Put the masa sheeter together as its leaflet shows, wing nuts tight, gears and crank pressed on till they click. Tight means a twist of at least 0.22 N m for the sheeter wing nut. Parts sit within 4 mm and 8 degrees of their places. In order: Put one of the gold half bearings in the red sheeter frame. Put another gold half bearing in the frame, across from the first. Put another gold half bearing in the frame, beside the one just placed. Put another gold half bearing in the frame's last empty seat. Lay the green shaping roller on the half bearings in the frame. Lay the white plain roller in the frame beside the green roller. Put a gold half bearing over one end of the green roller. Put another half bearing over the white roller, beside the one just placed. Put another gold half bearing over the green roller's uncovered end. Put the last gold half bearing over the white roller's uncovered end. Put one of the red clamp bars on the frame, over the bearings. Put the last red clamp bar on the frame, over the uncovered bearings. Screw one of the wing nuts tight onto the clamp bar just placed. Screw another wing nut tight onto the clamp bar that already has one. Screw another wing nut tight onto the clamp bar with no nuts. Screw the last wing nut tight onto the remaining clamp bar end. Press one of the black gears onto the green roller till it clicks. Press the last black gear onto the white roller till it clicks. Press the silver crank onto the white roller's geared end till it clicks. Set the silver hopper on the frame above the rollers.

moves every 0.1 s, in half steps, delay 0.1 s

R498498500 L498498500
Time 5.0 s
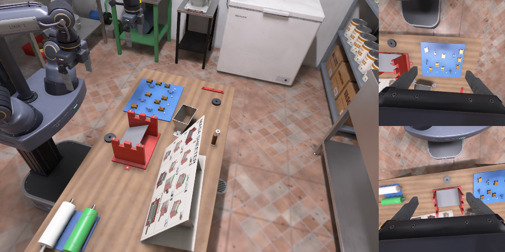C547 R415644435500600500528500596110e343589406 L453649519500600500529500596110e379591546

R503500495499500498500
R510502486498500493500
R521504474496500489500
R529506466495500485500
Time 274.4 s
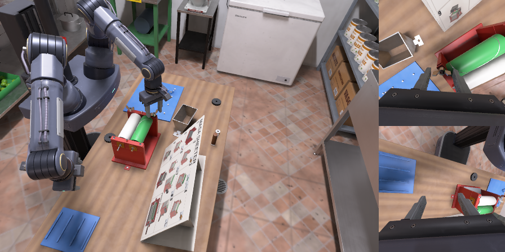C547 R425684359497591542494458590072e412598405 L480694446500600500426500433049e422601487

L500500502
L500500502500502500479
hold
hold
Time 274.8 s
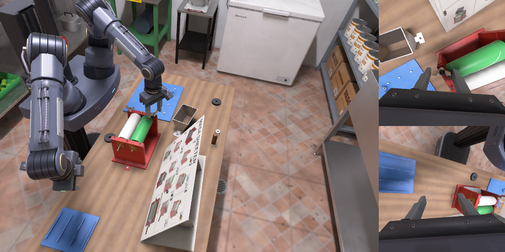C547 R425684359497591542494458590072e412598405 L480695446500600500427500431049e422602487

hold
hold
hold
hold
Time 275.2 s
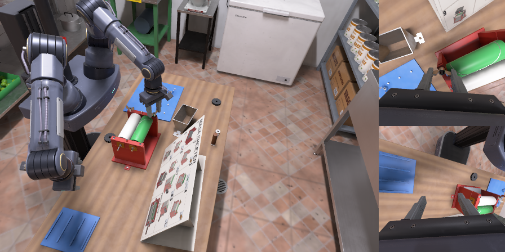C547 R425684359497591542494458590072e412598405 L480695446500600500427500432039e422601487

hold
L499498504500520500500
L499498504500544500500
L500498502500570500500
L500498502500588500500
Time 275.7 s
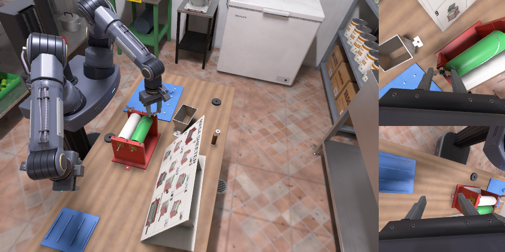C547 R425684359497591542494458590072e412598405 L480695446500600500410500456039e424600489

L500498502498598500500
L498498501498598500500
L498498501500598500500
L498498501498598500500
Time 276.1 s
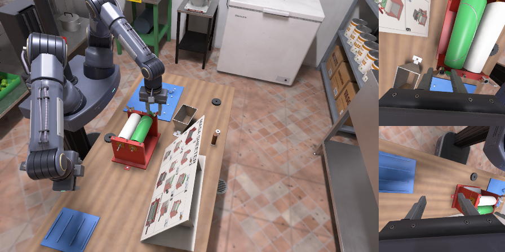C547 R425684359497591542494458590072e412598405 L480695446500600500404500527039e430598494

L498498501498600500500
L497498503500600500500
L497498503498598500500
L497498503498600500500
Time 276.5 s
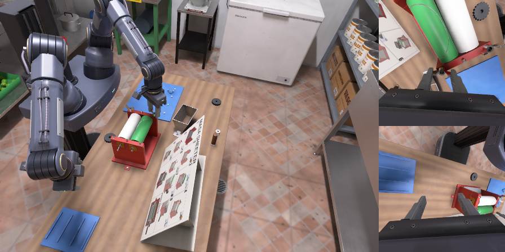C547 R425684359497591542494458590072e412598405 L480695446500600500447500585039e436597499

L497498503500600500500
L497498503500600500500
L497498503498598500500
L497498503500600500500
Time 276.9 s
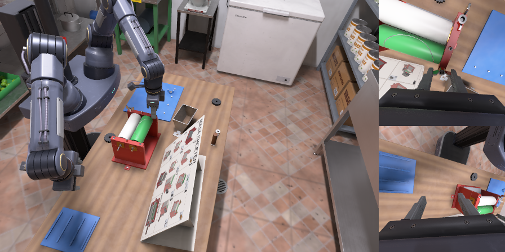C547 R425684359497591542494458590072e412598405 L480695446500600500518500598039e442597503

L497498503500600500500
L497498503500598500500
L497498503500598500500
L497498505500600500500
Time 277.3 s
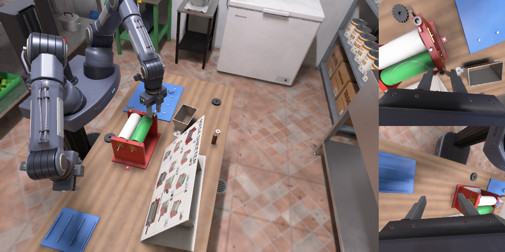C547 R425684359497591542494458590072e412598405 L480695446500600500580500560039e448598507

L497498505500598500500e521508513
L497498505500600500500e522510511
L497498505500600500500
L497498505500600500500
